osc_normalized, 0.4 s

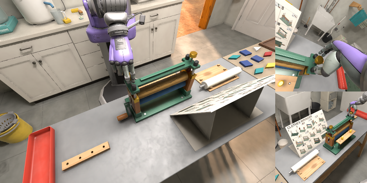R 641 197 277, 0 1 -100, 99 11 0, 46, tips 15 17 122, 24 78 123, 7 78 123, -8 31 78, -18 33 70. Base. Camera 991 240 586, -65 -4 -76, 2 100 -7

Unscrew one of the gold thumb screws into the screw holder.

[-0.002, 0.002, -0.001, -0.007, 0.005, -0.467, 0.02, 0.000, 0.000, 0.000, 0.000, 0.000, 0.000, 0.000, 0.000, 0.000, 0.000, 0.000, 0.000, 0.000, 0.000, 0.000, 0.000, 0.000, 0.000]
